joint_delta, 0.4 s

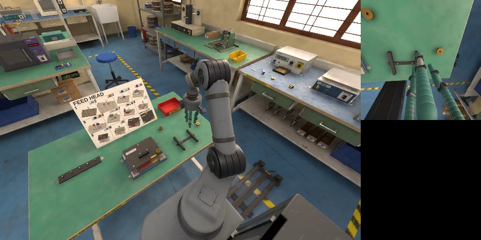R joints 70 -47 35 98 -14 55 -80, 472 -294 90, -1 1 -100, 68 -73 -1, 42. Torso joints 727. Base. Camera 5 122 761, 56 -40 -72, -58 -81 0

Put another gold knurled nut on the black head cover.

R487596588354479564241500 B500500500
